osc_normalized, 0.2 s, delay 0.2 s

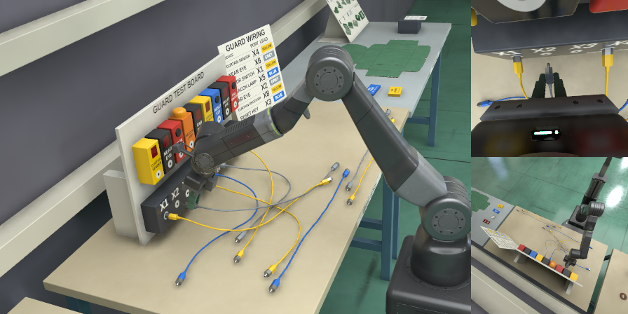R 713 78 86, 37 0 -93, 0 -100 0, 15. Base. Camera -36 1201 914, 42 -78 -46, -90 -42 -10

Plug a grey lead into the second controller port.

[0.068, 0.010, -0.002, 0.005, 0.016, 0.014, 0.99, 0.000, 0.000, 0.000]
